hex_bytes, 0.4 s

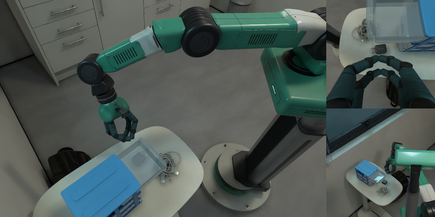R -101 637 378, 32 88 -35, -73 0 -68, 0, tips 18 -10 144, 18 2 143, -18 6 144, -18 -6 144. Camera 1466, 3 79 62, 100 -4 0

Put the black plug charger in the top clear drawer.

7FF7FB81F800800800F0980076585580091988180091988A8006E9889
